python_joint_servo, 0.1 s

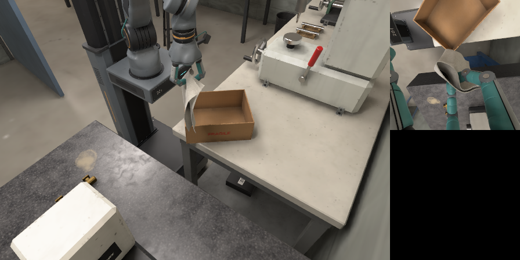R joints 24 14 102 -22 75 -8, 452 -173 297, 0 -1 -100, 80 -60 0, 67, tips 0 -109 129, 7 -3 131, -7 -4 131. Torso joints 496. Camera 866 -655 771, -43 53 -73, 80 60 -3
arm.servo_j([0.412, 0.243, 1.779, -0.376, 1.317, -0.133])
arm.gripper.move(0.067)
arm.move_thumb(0.000, -0.109, 0.129)
arm.move_index(0.007, -0.003, 0.131)
arm.move_middle(-0.007, -0.004, 0.131)
torso.move(0.496)

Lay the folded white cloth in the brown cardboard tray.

arm.servo_j([0.325, 0.134, 1.934, -0.353, 1.269, 0.046])
arm.move_index(-0.006, -0.004, 0.123)
arm.move_middle(0.008, -0.005, 0.122)
